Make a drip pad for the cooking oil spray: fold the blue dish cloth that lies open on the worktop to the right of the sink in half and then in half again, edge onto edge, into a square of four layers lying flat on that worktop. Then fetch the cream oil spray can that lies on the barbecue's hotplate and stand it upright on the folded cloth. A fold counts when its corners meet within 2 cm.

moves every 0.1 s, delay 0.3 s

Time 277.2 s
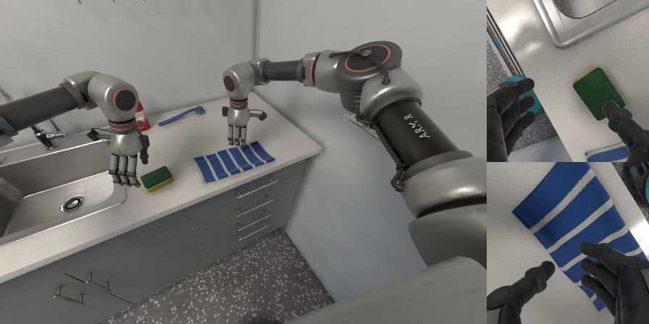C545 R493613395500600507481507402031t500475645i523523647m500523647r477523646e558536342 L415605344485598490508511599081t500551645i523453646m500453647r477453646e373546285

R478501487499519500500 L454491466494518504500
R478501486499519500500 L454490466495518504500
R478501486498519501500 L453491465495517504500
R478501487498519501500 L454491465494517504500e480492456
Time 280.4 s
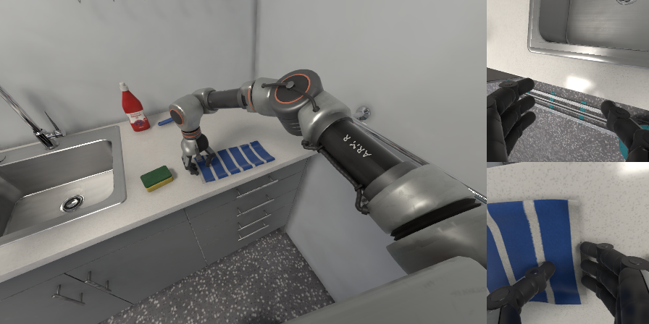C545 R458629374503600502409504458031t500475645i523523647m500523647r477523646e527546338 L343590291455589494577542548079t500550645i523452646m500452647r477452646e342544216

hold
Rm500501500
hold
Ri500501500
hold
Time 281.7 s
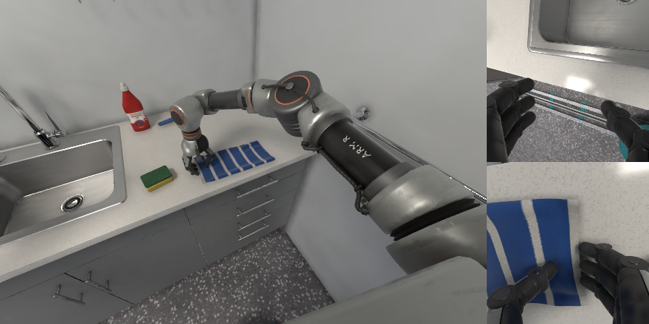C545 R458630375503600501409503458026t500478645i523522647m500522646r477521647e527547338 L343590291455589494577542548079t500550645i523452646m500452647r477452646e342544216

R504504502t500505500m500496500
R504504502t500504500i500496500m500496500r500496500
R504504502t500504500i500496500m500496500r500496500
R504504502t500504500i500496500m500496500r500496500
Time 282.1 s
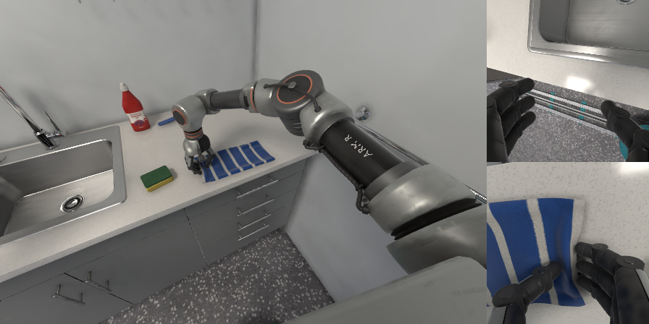C545 R459630375503600501409503458015t500484645i523517646m500517646r477516646e528547338 L343590291455589494577542548079t500550645i523452646m500452647r477452646e342544216

R504504502t500504500i500496500m500496500r500496500
R504504502t500504500i500496500m500496500r500496500
Ri500496500m500496500r500496500
Rt500504500i500496500r500496500
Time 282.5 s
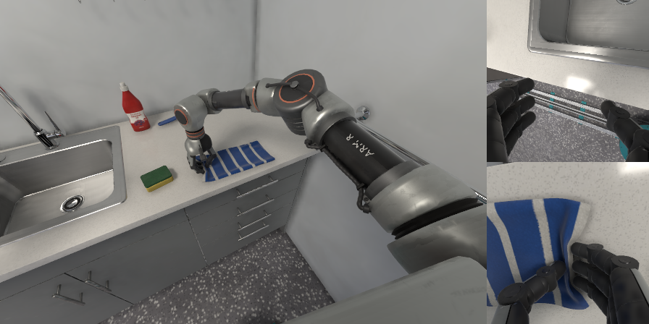C545 R461630376503600502409503458007t500488644i523513646m500513646r477512646e530547339 L343590291455589494577542548079t500550645i523452646m500452647r477452646e342544216

Ri500496500m500495500r500495500 L500500501
Rt500502500i500495500r500495500
Rt500499500i500495500m500494500r500495500
Ri500495500m500493500r500495500
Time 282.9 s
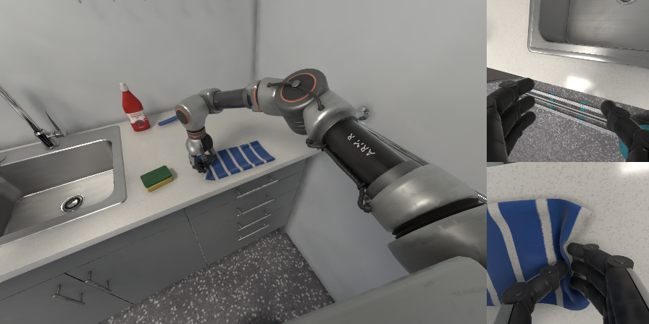C545 R461630376503600502409503458002t500492645i523508646m500511647r477508646e530546339 L343590291455589494577542548079t500550645i523452646m500452647r477452646e342544216

Ri500495500m500493499
Rm500492499
Rm500492499
Rt500502499
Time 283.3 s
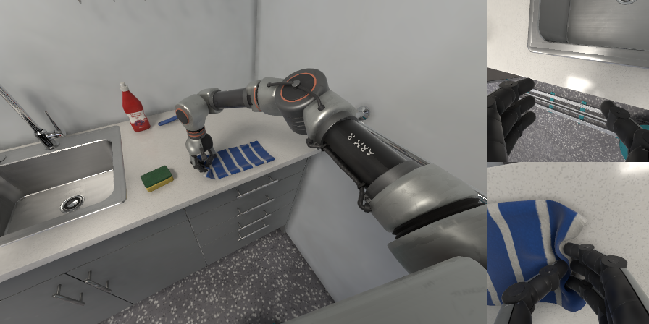C545 R461630376503600502409503458002t500490646i523504647m500510648r477503647e530546339 L343590291455589494577542548079t500550645i523452646m500452647r477452646e342544216

Rt500504498i500498499m500496498r500498499
R504499502t500508496i500497498m500495497r500497498
R507489504499500501500
R507480504t500508497
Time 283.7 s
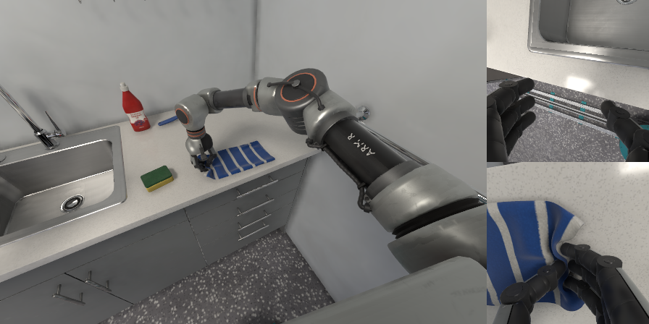C545 R461630376503600502409503458001t500488646i523500647m500507648r477501647e530546339 L343590291455589494577542548079t500550645i523452646m500452647r477452646e342544217

R506478502499500502500
R504484501r500499500
hold
hold
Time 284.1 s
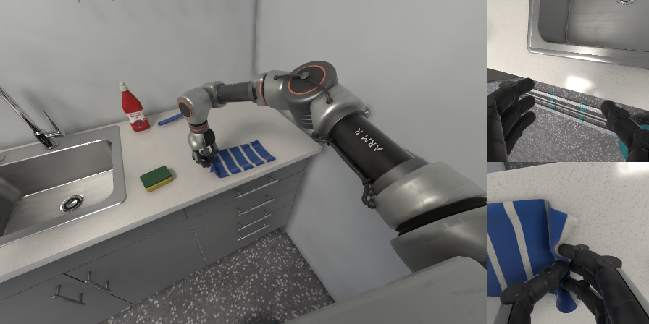C545 R464624377501600501409501458001t500490645i523498645m500509648r477498645e533543339 L343590291455589494577542548079t500550645i523452646m500452647r477452646e341544216

hold
hold
hold
hold
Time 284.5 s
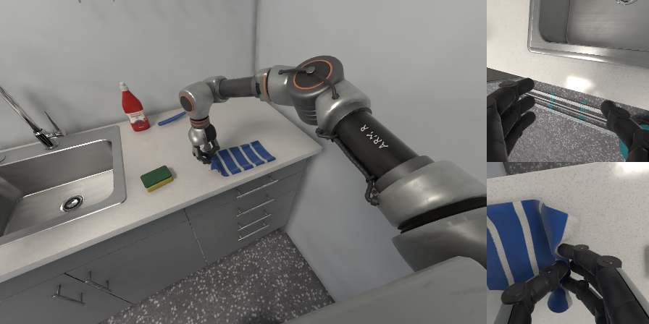C545 R465621377500600500409500458001t500491645i523498645m500509648r477498645e535541340 L343590291455589494577542548079t500550645i523452646m500452647r477452646e342544216

hold
hold
hold
hold
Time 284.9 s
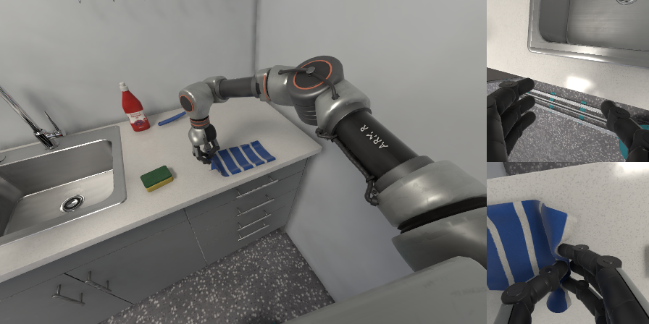C545 R464621377500600500409500458001t500491645i523498645m500509648r477498645e535541340 L343590291455589494577542548079t500550645i523452646m500452647r477452646e342544216

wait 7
R507492503
R515485507
R522482510499499501500
R527483511498499502500
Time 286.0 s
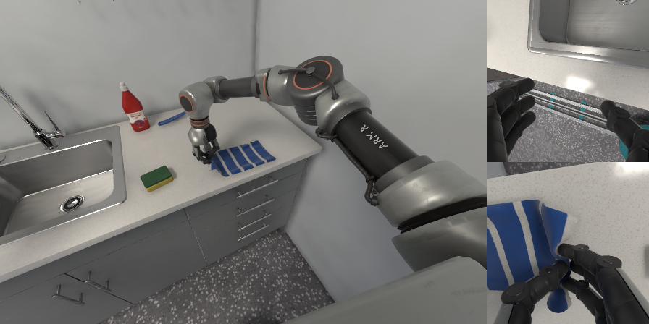C545 R464621377500600500409500458001t500491645i523498645m500509648r477498645e535541340 L343590291455589494577542548079t500550645i523452646m500452647r477452646e342544216

R530486513498500503500
R531489513498500504500
R531492514498500504500
R530493513498500503500
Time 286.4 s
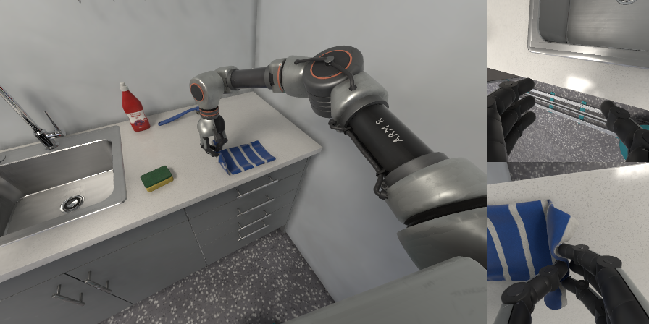C545 R474614381499600499409499458001t500491645i523498645m500509648r477498645e544537341 L343590291455589494577542548079t500550645i523452646m500452647r477452646e342544216

R526494511498500503500
R519496509
R510498505499500501500
hold
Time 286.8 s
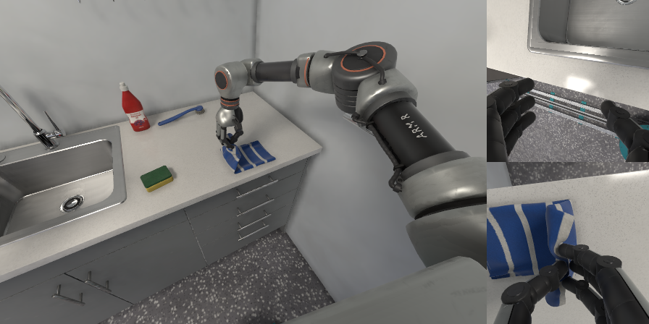C545 R487610387493600496410492458001t500491645i523498645m500509648r477498645e558536342 L343590291455589494577542548079t500550645i523452646m500452647r477452646e341544216

hold
hold
hold
hold
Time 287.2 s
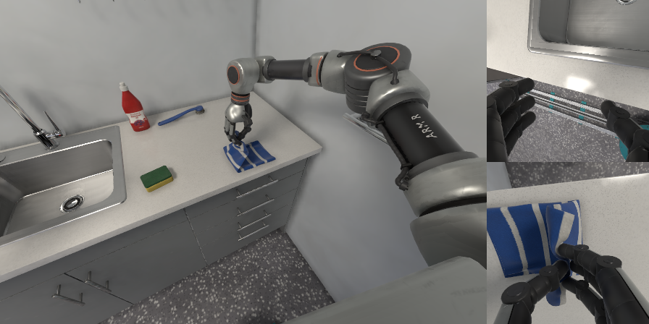C545 R492609390491599495410489458001t500491645i523498645m500509648r477498645e562536342 L343590291455589494577542548079t500550645i523452646m500452647r477452646e341544216

R509500504499501503500
R518500508498501507500
R523504510497501510500
R524508510496500510500e526513499
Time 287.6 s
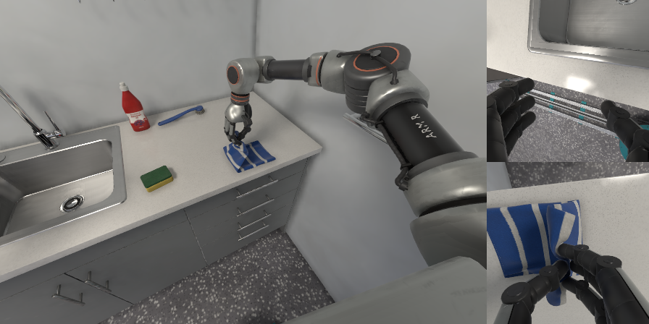C545 R492609390490599495410489458001t500491645i523498645m500509648r477498645e562536342 L343590291455589494577542548079t500550645i523452646m500452647r477452646e342544216

R523515509495500509500e521516499
R520519509496500509500
R516520508497500508500
R513516506497500506500
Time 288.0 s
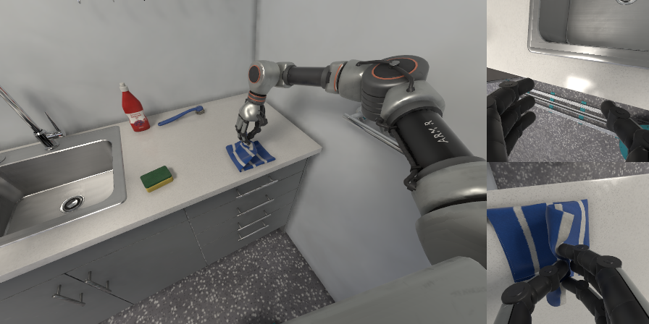C545 R502612394477597489412474460001t500491645i523498645m500510648r477498645e573541342 L343590291455589494577542548079t500550645i523452646m500452647r477452646e341544216

R508509503
R502503501500501501500
hold
hold
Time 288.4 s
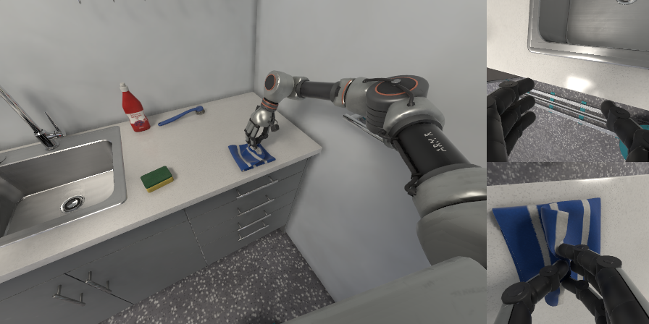C545 R509619397467593484415463462001t500491645i523498645m500510648r477498645e579550342 L343591291455589494577542548079t500550645i523452646m500452647r477452646e341544216

hold
hold
hold
hold
R504509501499499502500
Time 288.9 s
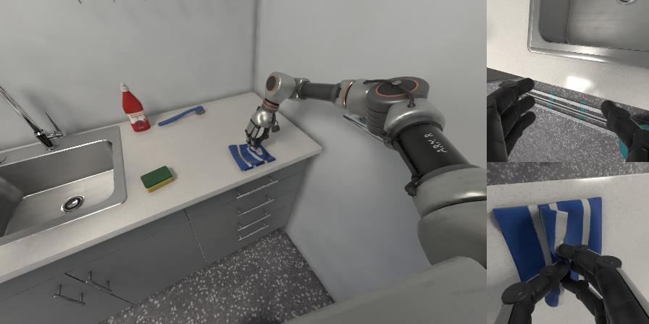C545 R509620397466593485415463462001t500491645i523498645m500510648r477498645e580550342 L343591291455589494577542548079t500550645i523452646m500452647r477452646e342544216

R508518503499499503500
R509520504498499503500t500505498
R508517504498500503500
R505511502499500502500
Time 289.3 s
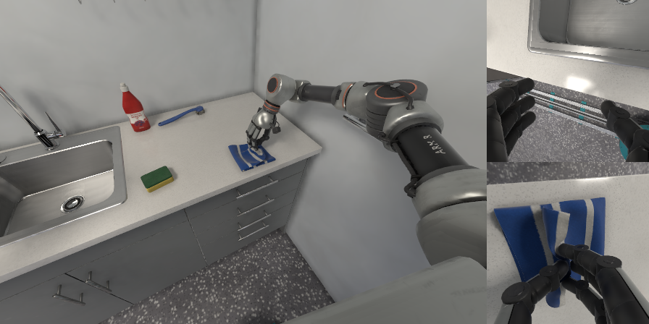C545 R510622397465592484416461462001t500491645i523498645m500510648r477498645e580552342 L343591291455589494577542548079t500550645i523452646m500452647r477452646e342544216

hold
hold
hold
hold
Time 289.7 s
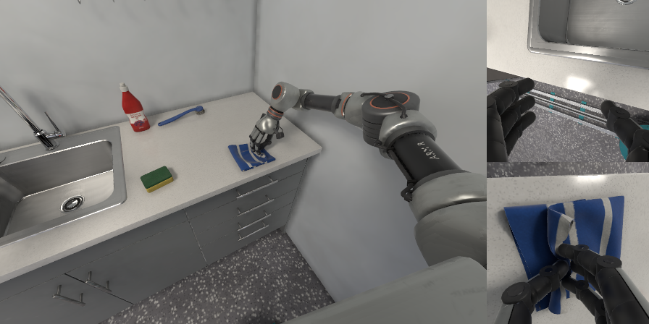C545 R512628398462590482418457462001t500491645i523498645m500510648r477498645e580558341 L343591291455589494577542548079t500550645i523452646m500452647r477452646e341544216

hold
Rt500502499i500504501m500496498r500504501
Rt500496499i500512501m500502498r500512501
Rt500491500i500517501m500506498r500513500
Rt500491501m500506499r500514501
Rr500510501
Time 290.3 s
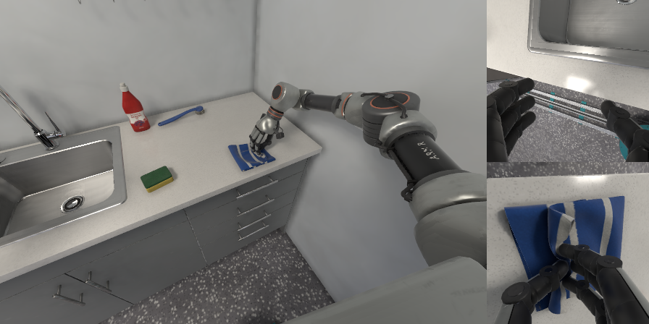C545 R513628398462591482418458462001t500491645i523500646m500510648r477500646e581558341 L343591291455589494577542548079t500550645i523452646m500452647r477452646e342544216

Rt500497500
hold
hold
R501500500502500496500
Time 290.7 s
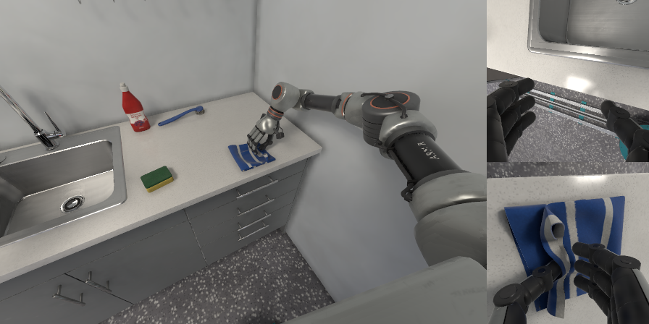C545 R513628398462591482418458462015t500483645i523515647m500516646r477515647e581558341 L343591291455589494577542548079t500550645i523452646m500452647r477452646e342544216

R501499501504500492500
R502499501506500488500
R502499501507500485500
R503499501507500484500
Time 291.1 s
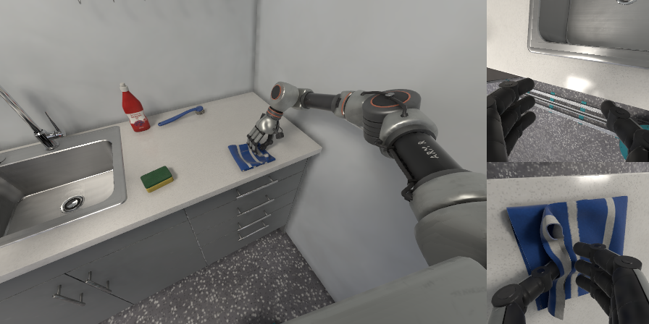C545 R513628398465592484416462461016t500482645i523516647m500516646r477516647e580557341 L343591291455589494577542548079t500550645i523452646m500452647r477452646e341544216

R504499502508500484500
R504499502507500484500
R505499502506500485500
R506500503506500488500
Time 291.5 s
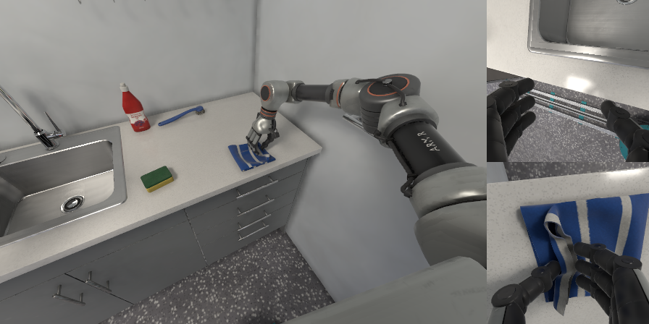C545 R515628399486599494410485458016t500482645i523516647m500516646r477516647e576549342 L343591291455589494577542548079t500550645i523452646m500452647r477452646e342544216

R507500503505500490500e491496501
R508500504504500490500e492498500
R507501504504500491500e490498501
R508502504503500493500e495499500
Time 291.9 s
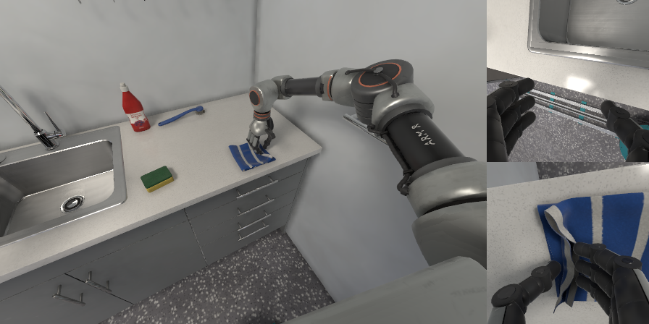C545 R518628401506600504409507458016t500482645i523516647m500516646r477516647e570543343 L343591291455589494577542548079t500550645i523452646m500452647r477452646e342544216

R509502504e501505501
R506493502e506502500
R502482500499498501500
R499478500498493503500
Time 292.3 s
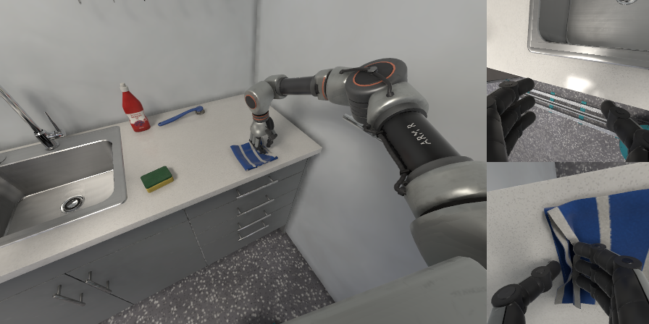C545 R521629403518598509411520459016t500482645i523516647m500516646r477516647e567543343 L343591291455589494577542548079t500550645i523452646m500452647r477452646e342544216

R499481500497487503500
R499486501497484502500
R500489502498482502500
R500490502498482502500
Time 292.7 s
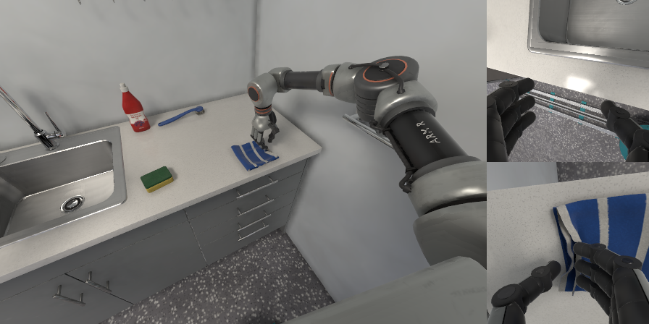C545 R522621403515599508414517452016t500482645i523516647m500516646r477516647e570542343 L343591291455589494577542548079t500550645i523452646m500452647r477452646e341544216

R500490501497482501500
R500490501497482501500
R500490501498482502500
R500490501498482502500
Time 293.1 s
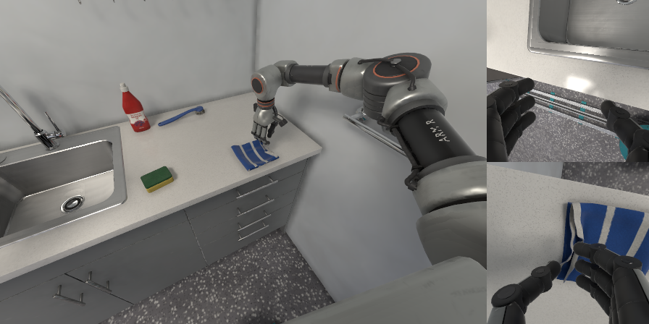C545 R522616403510599508430512430016t500482645i523516647m500516646r477516647e573540342 L343591291455589494577542548079t500550645i523452646m500452647r477452646e341544216

R500490501497482501500
R500490502497482501500
R500490502498482502500
R500490501498482502500
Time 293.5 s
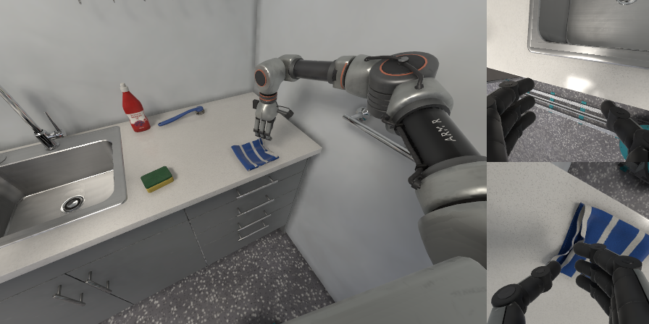C545 R522612404506600506452508413016t500482645i523516647m500516646r477516647e575539342 L343591291455589494577542548079t500550645i523452646m500452647r477452646e342544216

R500490501497483502500
R500490501497483501500
R500491502498484501500
R499493501499488501500
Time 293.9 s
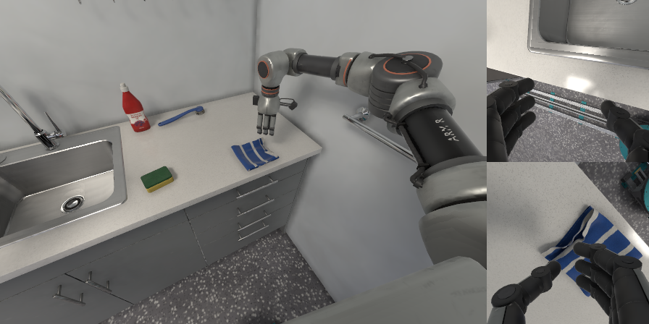C545 R522608404502600504475504403016t500482645i523516647m500516646r477516647e576539341 L343591291455589494577542548079t500550645i523452646m500452647r477452646e342544216

R500496500499492501500
hold
R500499501500499500500
hold
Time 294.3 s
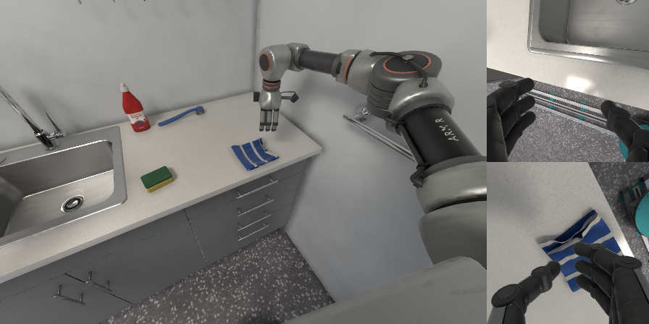C545 R521604405500600501499501400016t500482645i523516647m500516646r477516647e576539341 L343591291455589494577542548079t500550645i523452646m500452647r477452646e342544216

R500500500
R500501500500499500500t500497500i500503500m500503500r500503500
R498502500500493500500t500491500i500509500m500508500r500508500
R496503501500485500500t500492500m500508500
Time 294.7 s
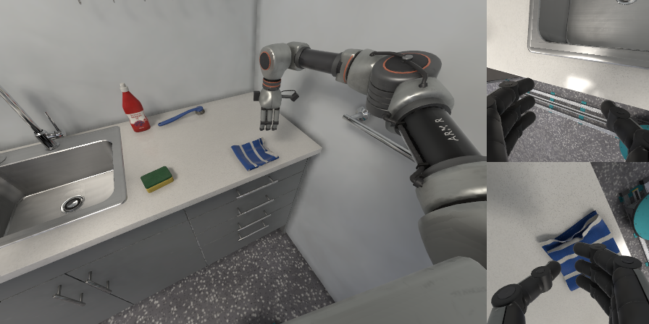C545 R521603405500600500501500400016t500482645i523516647m500516646r477516647e575539342 L343591291455589494577542548079t500550645i523452646m500452647r477452646e341544216

R494505502500476500500
R492507503500470500500
R492507503500467500500
R492508503500466500500
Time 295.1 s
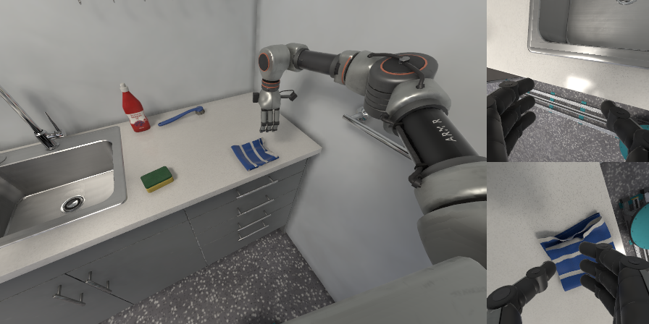C545 R520604405500600500518500402030t500476645i523523647m500523646r477523647e574539342 L343591291455589494577542548079t500550645i523452646m500452647r477452646e341544216

R492508503500465500500
R491507503501465500500
R491507503501465500500
R492508503500465500500
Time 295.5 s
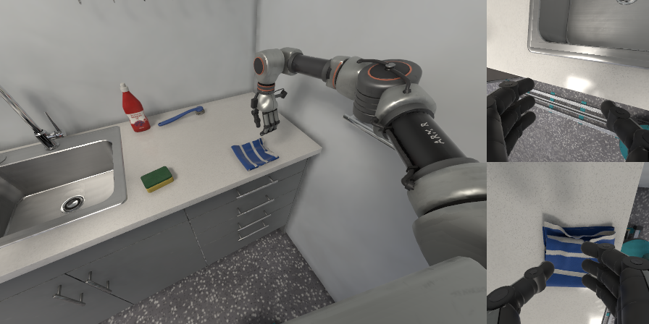C545 R517608407500600500564500423033t500474645i523525647m500525647r477524647e570543343 L343591291455589494577542548079t500550645i523452646m500452647r477452646e342544216

R492508503500466500500
R492509503500466500500
R492511502501468500500
R492513502501470500500
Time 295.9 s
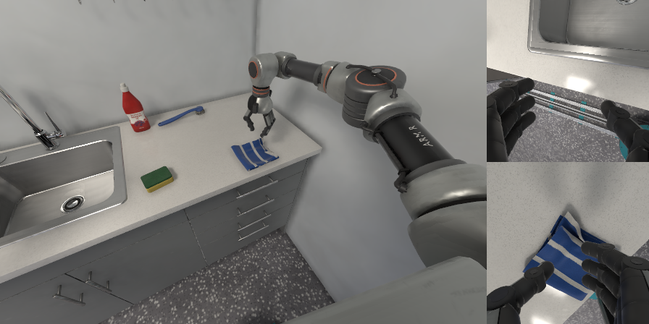C545 R513611408500600500594500467033t500474645i523525647m500525647r477524647e566546343 L343591291455589494577542548079t500550645i523452646m500452647r477452646e342544216

R493515502500471500500
R494516503500473500500
R495513503500479500500
R496509501500485500500
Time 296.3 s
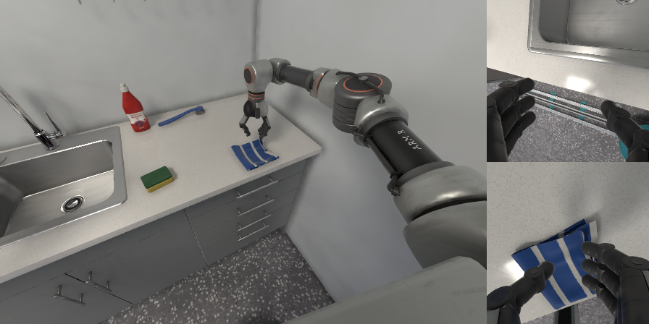C545 R510615409500600500600500509033t500474645i523525647m500525647r477524647e561549344 L343591291455589494577542548079t500550645i523452646m500452647r477452646e342544216

R498504500501492500500
hold
hold
hold
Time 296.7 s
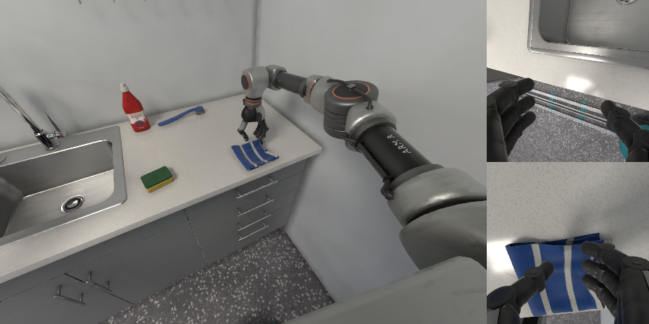C545 R508621410500600500591500542033t500474645i523525647m500525647r477524647e557553344 L343591291455589494577542548079t500550645i523452646m500452647r477452646e342544216

R503500500501500497500
R506501498503500493500
R508501497505501490500
R509501497505500489500e499488499
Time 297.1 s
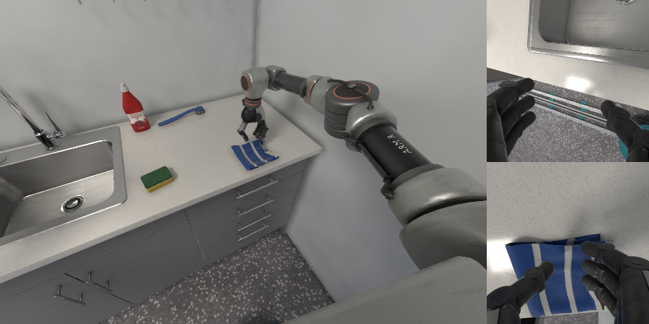C545 R507621410500600501590499543033t500474645i523525647m500525647r477524647e557553344 L343591291455589494577542548079t500550645i523452646m500452647r477452646e341544216

R509502497505500489500
R509502497505500489500
R509504497504500489500
R509505498504500490500
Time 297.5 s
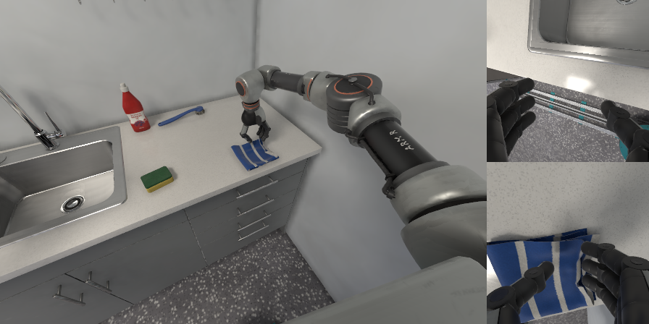C545 R512622409516598508589483542033t500474645i523525647m500525647r477524647e557549344 L343591291455589494577542548079t500550645i523452646m500452647r477452646e341544216

R509509501
R510512503501500498500
R511509505
R512503507
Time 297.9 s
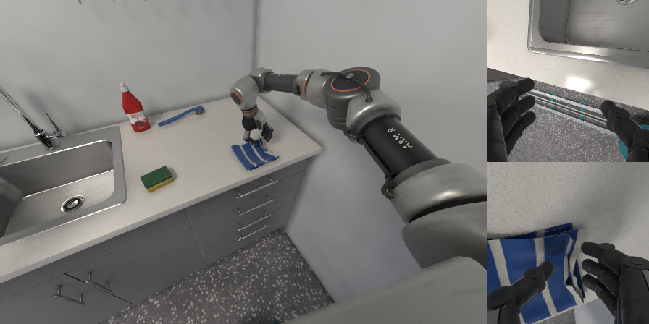C545 R516624408530594514585467540033t500474645i523525647m500525647r477524647e556547344 L343591291455589494577542548079t500550645i523452646m500452647r477452646e342544216

R512501507
R511500506
R510500506
R510498506
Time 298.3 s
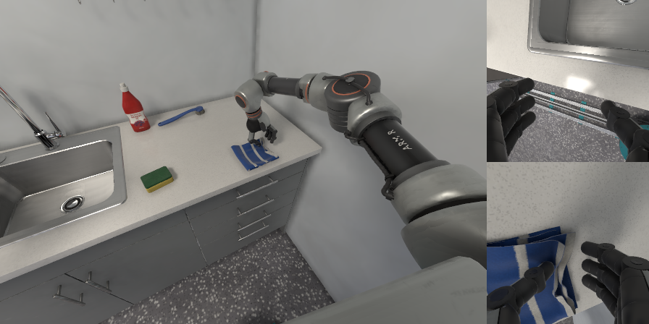C545 R521627410531594514585466540033t500474645i523525647m500525647r477524647e557549344 L343591291455589494577542548079t500550645i523452646m500452647r477452646e341544216

R506492506499500501500
R501485506499500503500
R495487504497500506500
R492493503496500509500
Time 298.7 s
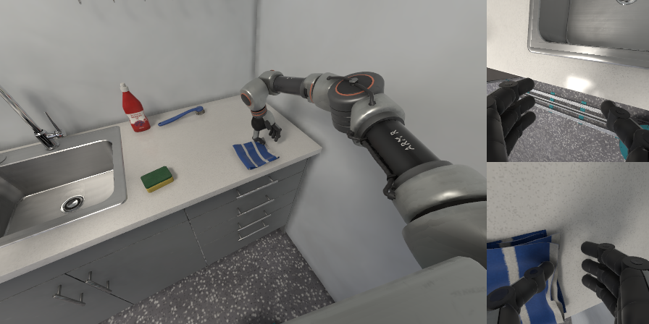C545 R526626413531594514585466540033t500474645i523525647m500525647r477524647e559549344 L343591291455589494577542548079t500550645i523452646m500452647r477452646e342544216

R490498502495500511500
R490498502495500511500
R491498502495500511500
R491497502495500511500
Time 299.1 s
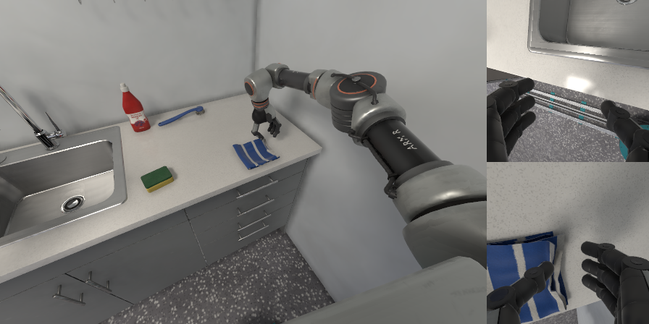C545 R523622415520597510588478542033t500474645i523525647m500525647r477524647e560549344 L343591291455589494577542548079t500550645i523452646m500452647r477452646e342544216

R492498502496500509500
R494499501497500506500
R497500501499500503500
hold
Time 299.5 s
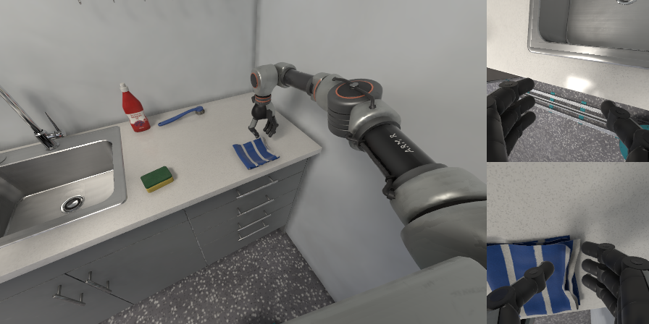C545 R518621415504600502590496543033t500474645i523525647m500525647r477524647e559552344 L343591291455589494577542548079t500550645i523452646m500452647r477452646e341544216

hold
hold
R494502493501500499500
R487504486503500497500
R483506481504499496500
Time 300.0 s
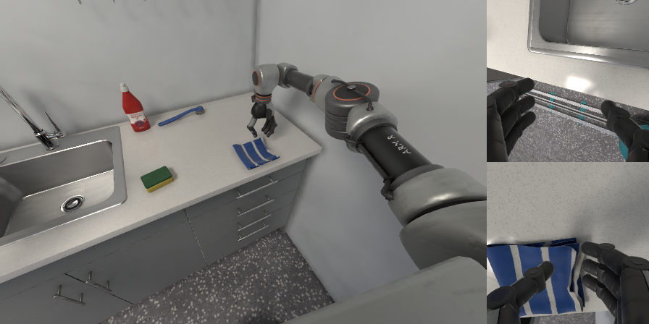C545 R517621416500600500590500543033t500474645i523525647m500525647r477524647e558554344 L343591291455589494577542548079t500550645i523452646m500452647r477452646e342544216

R482509480505499495500
R488514487
R494516494501500499500
R498515499500500499500
